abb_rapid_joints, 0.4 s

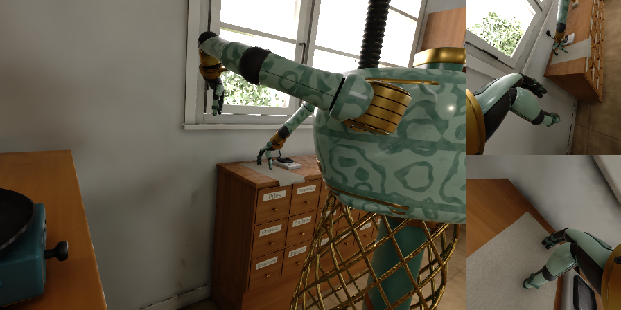R joints -21 101 146 83 39 17 -83, 302 -549 772, 1 -2 -100, 68 -73 2, 73, tips 11 -5 104, 18 82 105, 4 80 105. L joints 105 -7 101 40 114 77 146, 431 -102 1035, 0 1 -100, -9 100 1, 46, tips 13 -9 105, 17 -69 105, 3 -69 105. Torso joints 646. Camera 217 682 1088, 19 -96 -22, -98 -21 7
T_ROB_R: MoveAbsJ [-20.9,100.8,146.4,82.9,39.4,16.5,-83.1], vmax, fine, tool0;
T_ROB_R: g_MoveTo 73.3;
T_ROB_R: Set_thumb [10.8,-4.9,104.2];
T_ROB_R: Set_index [17.9,81.5,105.4];
T_ROB_R: Set_middle [3.5,80.4,105.2];
T_ROB_L: MoveAbsJ [105.4,-7.4,101.2,40.3,113.9,77.0,145.6], vmax, fine, tool0;
T_ROB_L: g_MoveTo 46.5;
T_ROB_L: Set_thumb [12.8,-9.5,105.0];
T_ROB_L: Set_index [17.4,-68.5,105.3];
T_ROB_L: Set_middle [3.4,-68.5,105.0];
Set_torso [646.1];

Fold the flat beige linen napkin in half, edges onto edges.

T_ROB_R: MoveAbsJ [-18.7,98.1,147.7,81.3,44.8,18.0,-91.6], vmax, fine, tool0;
T_ROB_R: g_MoveTo 70.3;
T_ROB_R: Set_thumb [14.0,-0.1,105.3];
T_ROB_R: Set_index [17.6,81.7,105.1];
T_ROB_R: Set_middle [4.0,82.4,105.2];
T_ROB_L: MoveAbsJ [105.5,-7.8,101.2,39.6,114.0,77.1,145.3], vmax, fine, tool0;
T_ROB_L: g_MoveTo 46.3;
T_ROB_L: Set_thumb [13.0,-9.6,105.0];
T_ROB_L: Set_index [17.4,-68.4,105.3];
T_ROB_L: Set_middle [3.4,-69.4,105.5];
